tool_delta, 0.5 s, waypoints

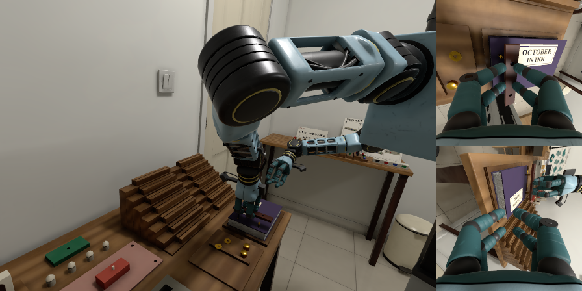R 256 364 785, -56 47 -68, -30 -88 -36, 12, tips 18 -14 131, 19 14 131, -19 14 131, -19 -14 131. L 128 375 581, 16 94 30, 45 -34 83, 10, tips 18 14 129, 19 -12 129, -19 -13 129, -19 13 129. Base. Camera 454, 2 28 96, 100 -8 0

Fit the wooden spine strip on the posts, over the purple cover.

R500500500500500500501t500500500i500500500m500500500r500500500 L497503502497499502499t500500500i500500500m500500500r500498499 B500500500
